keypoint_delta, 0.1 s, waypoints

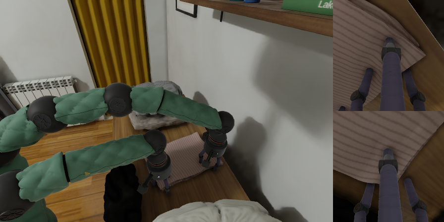R -33 629 380, 7 100 5, 100 -7 -6, 63. L 167 629 476, -5 99 9, 100 5 -5, 63. Camera 645, -2 59 81, 100 3 0

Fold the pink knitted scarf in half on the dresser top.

R500500499530497502468502505 L497502500489499500509500499
